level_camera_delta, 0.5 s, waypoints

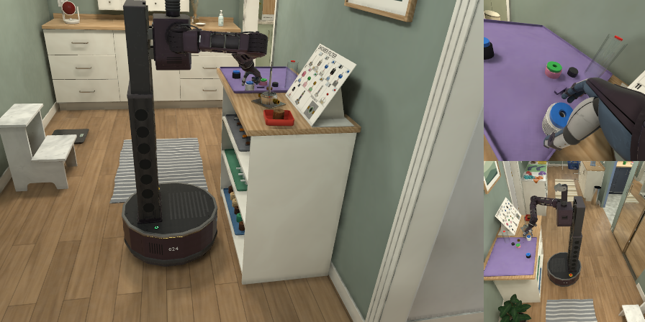R 67 554 1934, -17 95 28, 85 0 53, 67, tips 13 0 105, 20 79 105, 5 80 105, -8 33 55, -18 33 49. Base. Camera 1463, 2 46 89, 100 -5 0

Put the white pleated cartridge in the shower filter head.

R501511497539502524501t500500500i500500500m500499500r500501500l500500501 B500500500
